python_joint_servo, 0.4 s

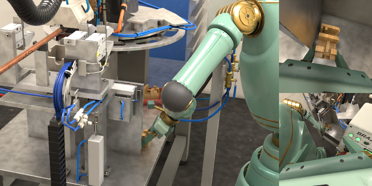R joints 100 42 -40 139 -89 86 -14, 281 -44 568, 0 76 -65, 100 6 6, 110. L joints -17 55 -29 118 10 -85 -49, 302 421 36, 44 46 -77, 72 -70 -1, 57. Torso joints 264. Camera -959 1200 904, 78 -46 -42, -50 -87 3
right.servo_j([1.740, 0.734, -0.705, 2.419, -1.552, 1.508, -0.249])
right.gripper.move(0.110)
left.servo_j([-0.289, 0.966, -0.506, 2.067, 0.173, -1.479, -0.857])
left.gripper.move(0.057)
torso.move(0.264)

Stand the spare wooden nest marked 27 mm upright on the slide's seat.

left.servo_j([-0.360, 1.091, -0.445, 2.274, 0.332, -1.550, -0.885])
left.gripper.move(0.047)
